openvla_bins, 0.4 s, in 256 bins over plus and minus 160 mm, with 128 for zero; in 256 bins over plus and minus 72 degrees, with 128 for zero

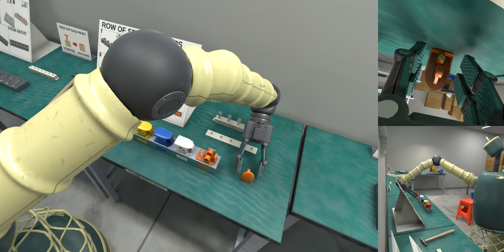R 189 133 673, -21 98 3, 96 21 -17, 52. Base. Camera 637, 1 -64 -77

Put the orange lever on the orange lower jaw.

125 135 120 166 137 122 118 128 128 128
